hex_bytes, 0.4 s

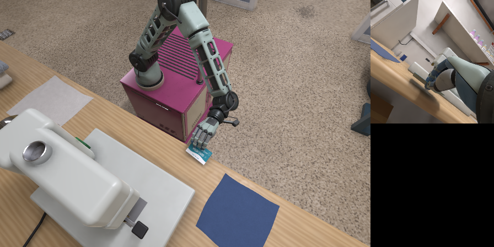R 39 638 264, -43 58 -69, -31 -82 -49, 0, tips 12 30 106, 18 36 99, 4 37 98, -10 55 102, -23 59 92. Camera 667, -3 87 50, 100 3 0

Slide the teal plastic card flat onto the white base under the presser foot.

73D9EF7E4800800800FFF800800800800800800800800800800800800800800800
